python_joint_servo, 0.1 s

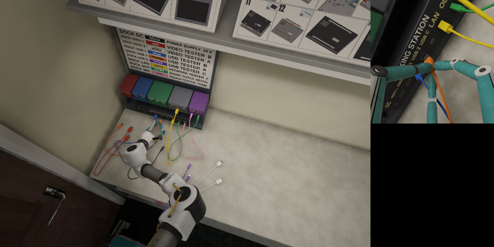R joints 76 18 -123 84 6 -58 -63, 765 1 57, 85 3 -53, -53 -2 -85, 6, tips 0 -6 199, 9 4 199, -11 6 199. Torso joints 465. Base. Camera 300 -313 1097, 44 15 -88, 34 -94 1
arm.servo_j([1.327, 0.313, -2.142, 1.466, 0.101, -1.019, -1.097])
arm.gripper.move(0.006)
arm.move_thumb(0.000, -0.006, 0.199)
arm.move_index(0.009, 0.004, 0.199)
arm.move_middle(-0.011, 0.006, 0.199)
torso.move(0.465)
base.move(0.000, 0.000, 0.000)

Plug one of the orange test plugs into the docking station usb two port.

arm.servo_j([1.326, 0.312, -2.142, 1.464, 0.099, -1.019, -1.096])
arm.gripper.move(0.000)
arm.move_thumb(0.000, -0.004, 0.198)
arm.move_index(0.003, 0.002, 0.197)
arm.move_middle(-0.005, 0.003, 0.197)
